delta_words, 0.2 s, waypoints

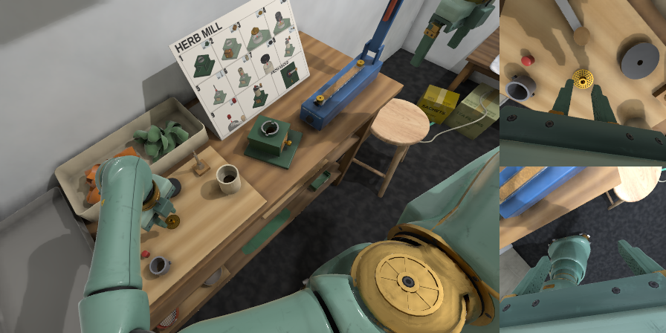R 411 396 528, 0 100 0, 88 0 48, 110. L -251 588 207, 0 100 0, 40 0 92, 30. Base. Camera 641, -6 86 50, 100 7 0

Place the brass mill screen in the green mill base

R right 0 L right 1 down 15 close 4 B500500500
